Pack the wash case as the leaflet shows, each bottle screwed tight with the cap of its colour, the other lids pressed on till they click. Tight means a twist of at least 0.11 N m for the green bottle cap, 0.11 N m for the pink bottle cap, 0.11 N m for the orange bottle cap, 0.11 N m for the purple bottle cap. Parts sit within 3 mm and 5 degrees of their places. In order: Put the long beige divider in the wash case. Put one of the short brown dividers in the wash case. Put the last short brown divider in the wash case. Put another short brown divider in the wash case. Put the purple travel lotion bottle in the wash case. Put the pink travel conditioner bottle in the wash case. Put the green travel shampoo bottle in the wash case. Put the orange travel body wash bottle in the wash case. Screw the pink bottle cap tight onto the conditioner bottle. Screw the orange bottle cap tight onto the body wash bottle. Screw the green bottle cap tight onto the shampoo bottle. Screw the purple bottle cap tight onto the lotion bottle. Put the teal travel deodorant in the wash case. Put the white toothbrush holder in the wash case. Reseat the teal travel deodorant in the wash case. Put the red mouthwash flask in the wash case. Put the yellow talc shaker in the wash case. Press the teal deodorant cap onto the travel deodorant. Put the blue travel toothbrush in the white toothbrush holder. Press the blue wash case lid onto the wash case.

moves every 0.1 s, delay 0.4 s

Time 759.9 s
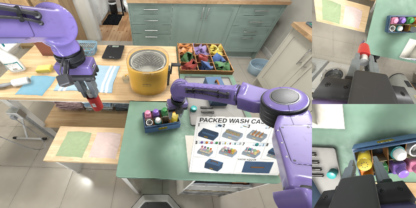C552 R528663354500600500402500482047e586575303 L447590328500600500600500500023e420506254 E500552

R516491514499519500500 L509504503
R518494515499520500500 L516507505
R519496516500521500500 L521509507500499500500
R519496517500521500500 L525512508
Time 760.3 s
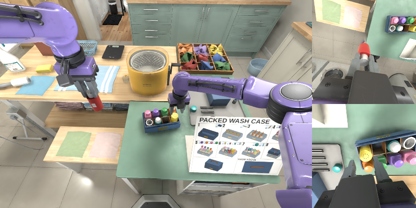C552 R529654356500600501401500487047e588570303 L447590328500600500600500500023e420506254 E500552

R519496517500521500500 L527514509
R518496517500521500500 L528516509500499500500
R519496517500521500500 L528516509
R519496517500521500500 L529515509
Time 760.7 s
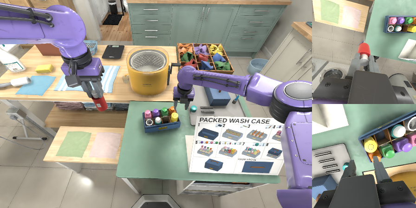C552 R535651361500600500401500510047e588569302 L451592330500600500600500500023e423506257 E500552

R520497516500521500500e500503500 L529515510501499499500
R519498514501521500500 L530515510
R518501512500522500500 L529515510
R516504510500522500500 L530515509500499500500
